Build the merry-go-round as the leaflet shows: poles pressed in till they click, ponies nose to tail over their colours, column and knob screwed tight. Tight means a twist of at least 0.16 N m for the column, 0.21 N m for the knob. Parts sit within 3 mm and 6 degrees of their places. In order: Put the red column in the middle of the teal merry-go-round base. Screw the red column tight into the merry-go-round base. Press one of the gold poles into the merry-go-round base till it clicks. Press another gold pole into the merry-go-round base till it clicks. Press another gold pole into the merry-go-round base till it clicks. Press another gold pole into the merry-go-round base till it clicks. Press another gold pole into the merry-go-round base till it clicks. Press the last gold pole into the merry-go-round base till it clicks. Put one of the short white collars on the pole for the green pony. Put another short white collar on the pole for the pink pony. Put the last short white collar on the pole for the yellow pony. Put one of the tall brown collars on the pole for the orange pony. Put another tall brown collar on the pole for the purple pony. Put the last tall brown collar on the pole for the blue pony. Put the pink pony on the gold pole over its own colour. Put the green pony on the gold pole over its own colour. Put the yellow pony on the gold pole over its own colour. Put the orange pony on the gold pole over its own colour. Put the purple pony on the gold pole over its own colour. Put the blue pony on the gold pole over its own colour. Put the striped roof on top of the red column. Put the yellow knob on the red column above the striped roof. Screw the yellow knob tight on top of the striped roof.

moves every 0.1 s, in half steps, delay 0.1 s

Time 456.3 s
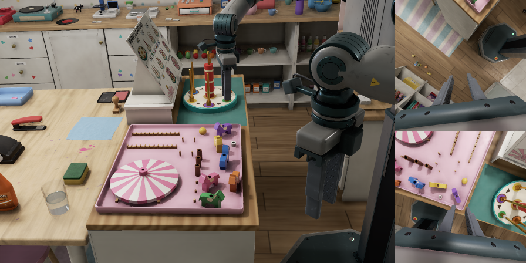C529 R524657592500600501485499599030e560574667 L555614392500600500570500571042e629555352

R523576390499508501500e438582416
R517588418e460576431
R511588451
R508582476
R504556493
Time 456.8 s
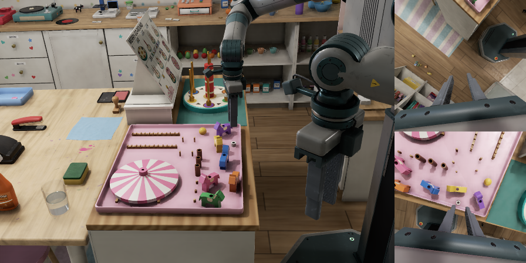C529 R528671572500600501490499599030e548590652 L554614392500600500570500571042e629555352

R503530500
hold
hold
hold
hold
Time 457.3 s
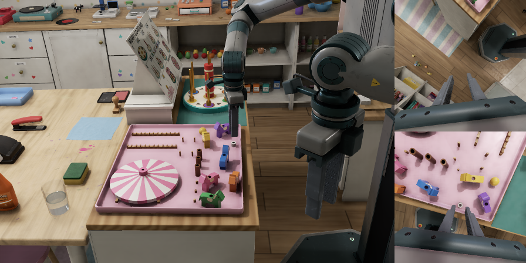C529 R528680570500600500490500599030e548594650 L555614392500600500570500571042e629555352

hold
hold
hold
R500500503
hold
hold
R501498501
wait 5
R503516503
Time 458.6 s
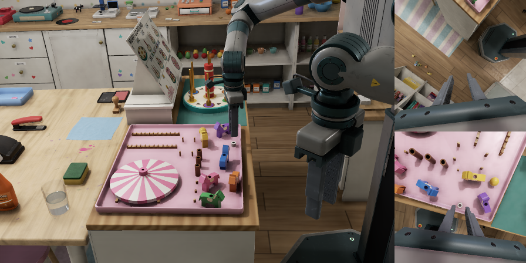C529 R528680570500600500490500599030e548594651 L555614392500600500570500571042e629555352

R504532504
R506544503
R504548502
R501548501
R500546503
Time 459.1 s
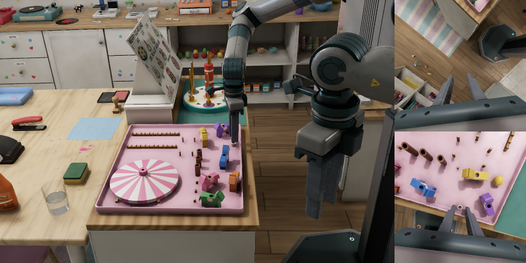C529 R529687570500600500490500599030e549597650 L555614392500600500570500571042e629555352

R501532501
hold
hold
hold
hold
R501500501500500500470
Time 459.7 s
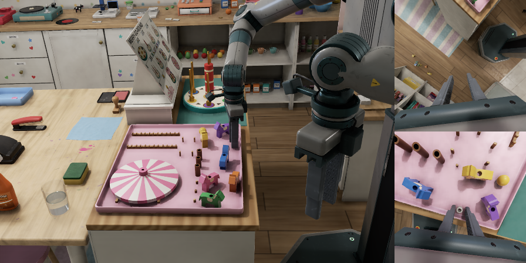C529 R529692570500600500490500599030e550600649 L555614392500600500570500571042e629555352

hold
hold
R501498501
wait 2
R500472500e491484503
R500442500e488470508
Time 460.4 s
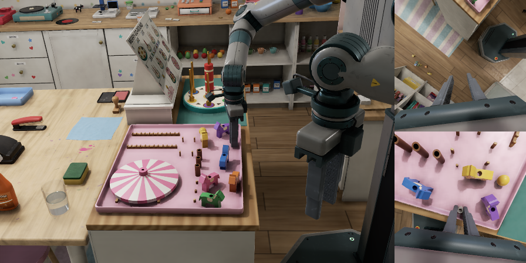C529 R529692570500600500490500599017e550600649 L555614392500600500570500571042e629555352

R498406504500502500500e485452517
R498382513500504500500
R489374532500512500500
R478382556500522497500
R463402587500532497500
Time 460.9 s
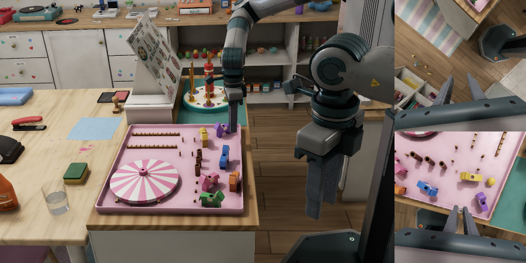C529 R528675572499600500492500600017e549591653 L555614392500600500570500571042e629555352

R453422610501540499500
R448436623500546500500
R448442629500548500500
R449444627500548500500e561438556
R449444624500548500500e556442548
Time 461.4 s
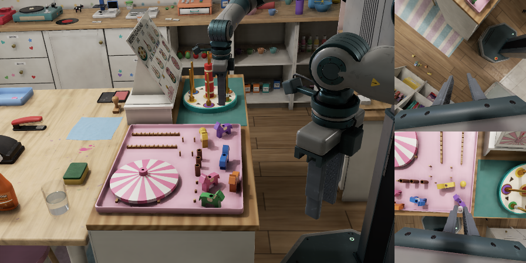C529 R519658592500600500519500598017e559577666 L555614392500600500570500571042e629555352

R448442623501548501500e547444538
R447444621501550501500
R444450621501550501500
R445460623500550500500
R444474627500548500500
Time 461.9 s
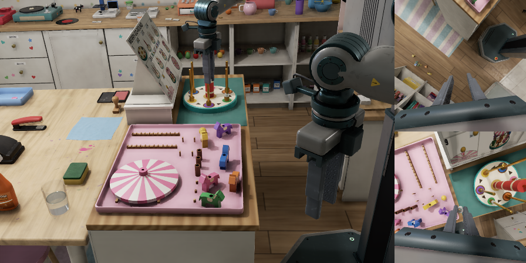C529 R507647617500600500551500586017e569566674 L555614392500600500570500571042e629555352

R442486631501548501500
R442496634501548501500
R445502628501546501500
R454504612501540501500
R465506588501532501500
